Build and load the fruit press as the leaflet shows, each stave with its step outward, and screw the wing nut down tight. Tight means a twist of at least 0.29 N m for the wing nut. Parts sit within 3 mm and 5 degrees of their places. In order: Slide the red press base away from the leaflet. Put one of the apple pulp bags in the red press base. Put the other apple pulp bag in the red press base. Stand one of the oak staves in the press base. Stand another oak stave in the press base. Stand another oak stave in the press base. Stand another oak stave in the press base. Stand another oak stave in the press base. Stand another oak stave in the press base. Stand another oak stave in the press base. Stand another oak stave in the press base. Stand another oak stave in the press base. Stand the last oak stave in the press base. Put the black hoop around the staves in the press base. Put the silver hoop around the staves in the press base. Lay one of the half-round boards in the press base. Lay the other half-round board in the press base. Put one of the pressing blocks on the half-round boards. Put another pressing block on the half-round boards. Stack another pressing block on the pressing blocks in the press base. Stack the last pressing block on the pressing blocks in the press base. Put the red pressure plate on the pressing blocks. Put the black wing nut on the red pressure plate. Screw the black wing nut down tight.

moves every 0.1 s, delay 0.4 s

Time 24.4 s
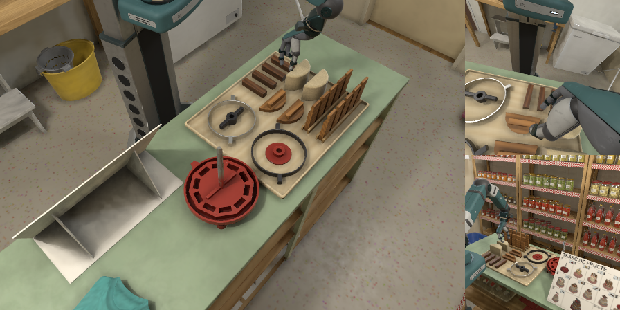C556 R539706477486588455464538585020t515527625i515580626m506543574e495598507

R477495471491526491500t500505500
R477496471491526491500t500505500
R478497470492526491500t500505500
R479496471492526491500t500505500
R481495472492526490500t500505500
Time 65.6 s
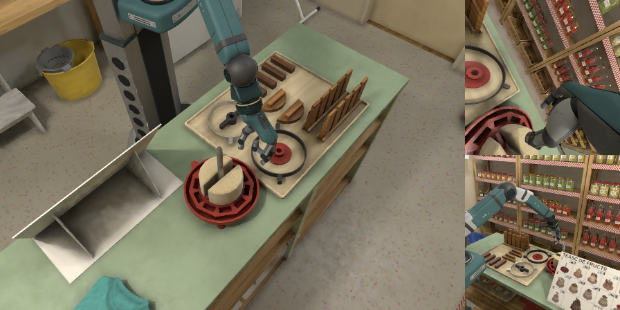C556 R514699390466592481586523455037t515511624i515582626m507543574e468598477

R535496542500467512500t500498500i500502500
R535497542500467511500i500502500
R536498542500467511500t500498500i500503500
R536498542501467511500t500498500i500502500
R535498542501467510500t500497500i500502500
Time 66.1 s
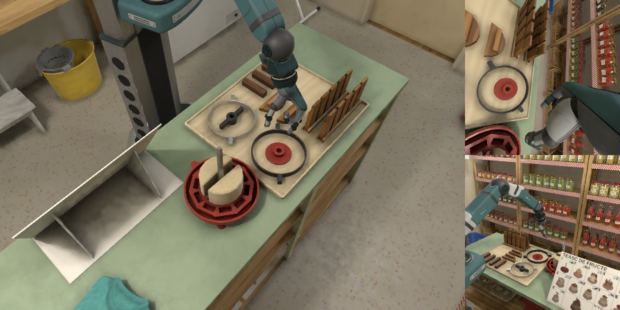C556 R532696410463583458589544509038t515511624i515583626m507543574e477596485

R534497542500467510500t500498500
R534496541500466509500t500498500i500502500
R534496540501466509500
R533496540501466509500t500498500i500502500
R532497540501466508500i500502500
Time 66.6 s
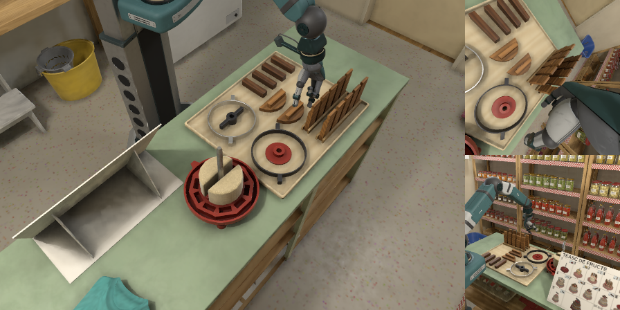C556 R551695431479577440560559555042t515507624i515586626m507543574e486597494

R530497541501466508500
R531497540502466508500
R532496539502466508500
R533498537502466507500
R533500536503467507500
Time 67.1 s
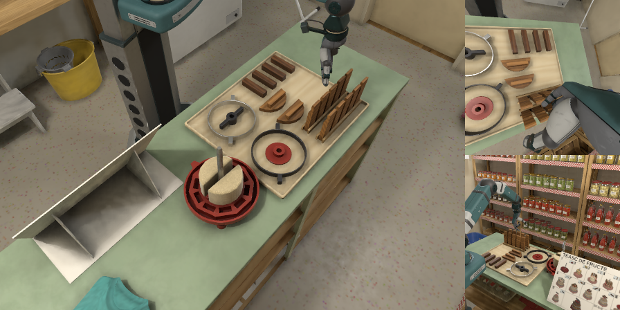C556 R569693452506577436508564577046t515505624i515589626m507543574e495602502

R533506537503468507500
R532513536503471506500
R523522526502479504500
R513528514502488502500
R505527504501495501500
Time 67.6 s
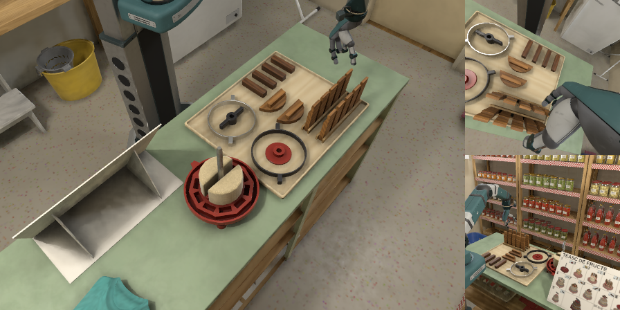C556 R586692472530582451454558568046t515505624i515589626m507543574e507615510

R501522500500498500500
R500512499
hold
hold
hold
